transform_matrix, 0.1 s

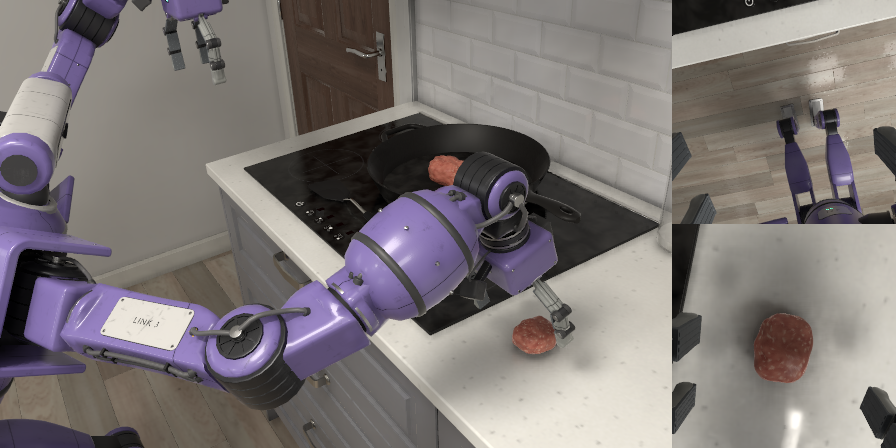R 709 -523 987, 32 1 -95, 0 -100 -1, 124. L 485 59 1258, 0 0 -100, 0 -100 0, 128. Camera 160 -1055 1595, 38 77 -51, 87 -49 -10
right matrix: 0.948 0.003 0.317 0.709 0.001 -1.000 0.006 -0.523 0.317 -0.006 -0.948 0.987; gripper: 0.124
left matrix: 1.000 0.000 0.002 0.485 0.000 -1.000 0.000 0.059 0.002 0.000 -1.000 1.258; gripper: 0.128

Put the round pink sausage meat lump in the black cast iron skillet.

right matrix: 0.946 0.001 0.323 0.721 0.001 -1.000 0.001 -0.523 0.323 -0.001 -0.946 0.966; gripper: 0.096
left matrix: 1.000 0.001 0.002 0.485 0.001 -1.000 -0.001 0.059 0.002 0.001 -1.000 1.259
